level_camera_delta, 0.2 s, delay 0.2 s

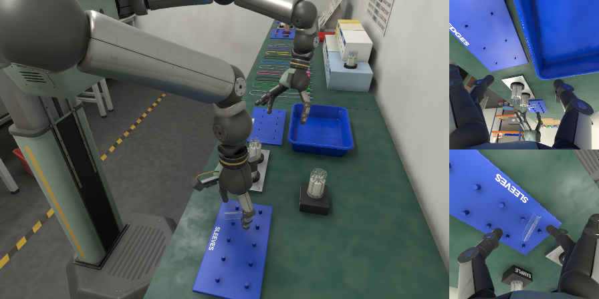R 10 512 474, 1 100 1, -49 0 87, 76, tips 0 -48 145, 23 102 129, 0 46 147, -23 101 131. L 191 462 845, -23 93 -30, 80 0 -60, 105, tips 0 62 145, 23 -102 129, 0 -61 147, -23 -102 129. Base. Camera 568, -2 58 81, 100 3 0

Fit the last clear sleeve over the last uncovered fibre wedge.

R502502505499466500501t500499500i500499500m500501500r500502498 L500500500500500500501t500500500i500500500m500499500r500500500 B500500500
